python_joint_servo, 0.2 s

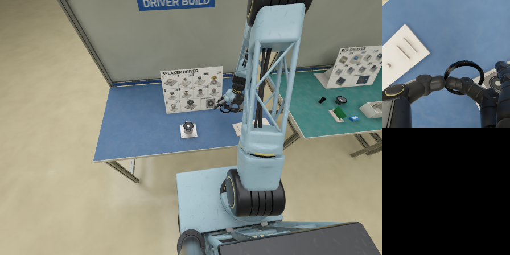R joints 6 37 -11 119 16 24 -84, 601 -148 113, 1 0 -100, 58 81 0, 0, tips 0 -14 158, 30 100 174, 0 9 160, -30 99 174. Torso joints 630. Base. Camera 8 194 917, 52 -7 -85, -13 -99 0
arm.servo_j([0.105, 0.652, -0.195, 2.084, 0.288, 0.424, -1.471])
arm.gripper.move(0.000)
arm.move_thumb(0.000, -0.014, 0.158)
arm.move_index(0.030, 0.100, 0.174)
arm.move_middle(0.000, 0.009, 0.160)
arm.move_ring(-0.030, 0.099, 0.174)
torso.move(0.630)
base.move(0.000, 0.000, 0.000)

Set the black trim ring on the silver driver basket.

arm.servo_j([0.008, 0.626, -0.204, 2.162, 0.327, 0.382, -1.427])
arm.move_thumb(0.000, -0.012, 0.157)
arm.move_index(0.030, 0.107, 0.170)
arm.move_middle(0.000, 0.005, 0.158)
arm.move_ring(-0.030, 0.107, 0.170)
